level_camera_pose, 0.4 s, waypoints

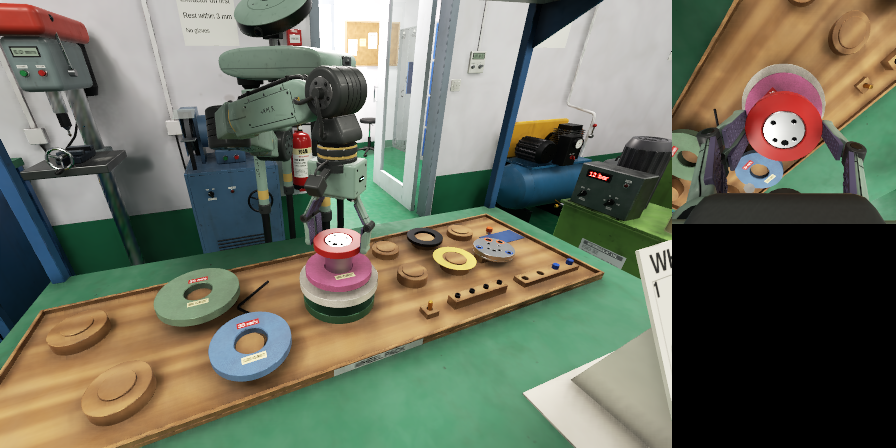R 1 275 476, 0 100 -1, 89 -1 -45, 89. Base. Camera 418, -1 45 89, 100 1 0
R500569369500600499589499455089 B500500500

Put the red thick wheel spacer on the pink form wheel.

R500572369500600499589500455080
